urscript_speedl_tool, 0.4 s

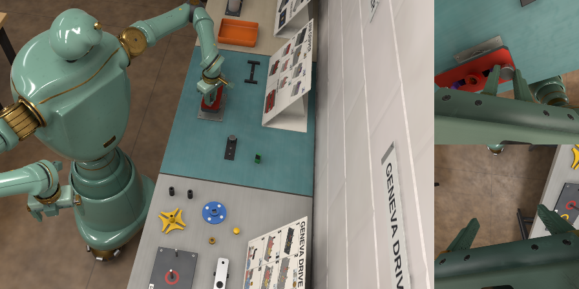R -410 1129 536, 0 100 0, 98 0 18, 110. L 23 1273 1119, 0 100 0, -70 0 -72, 25. Base. Camera 1407, 3 82 58, 100 -4 0

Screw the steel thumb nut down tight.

speedl(in_tool([0.000, 0.000, 0.000, 0.00, 0.00, 0.00]), a=5) # right
rq_move(0) # right
speedl(in_tool([-0.001, -0.001, 0.001, 0.00, 0.00, -0.45]), a=5) # left
rq_move(164) # left
set_base([0.000, 0.000, 0.000])
